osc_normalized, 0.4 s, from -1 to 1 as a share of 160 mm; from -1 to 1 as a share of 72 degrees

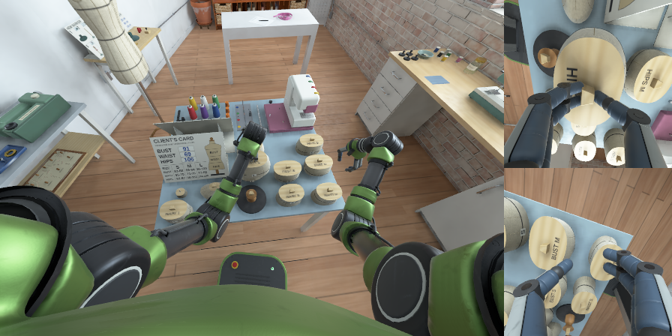R 612 -410 212, 0 0 -100, -82 -58 0, 44, tips 0 -31 146, 12 30 147, -12 30 147. L 601 48 230, -4 -1 -100, 98 22 -4, 12, tips 0 14 144, 12 -14 146, -12 -14 146. Base. Camera 104 5 926, 52 5 -85, 9 -100 0

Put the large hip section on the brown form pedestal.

[0.000, 0.000, 0.000, 0.000, 0.000, 0.000, 0.29, 0.000, 0.000, 0.000, 0.000, 0.000, 0.000, 0.000, 0.000, 0.000, -0.446, -0.012, 0.034, 0.000, 0.000, 0.000, 1.00, 0.000, 0.000, 0.000, 0.000, 0.000, 0.000, 0.000, 0.000, 0.000, 0.000, 0.000, 0.000]
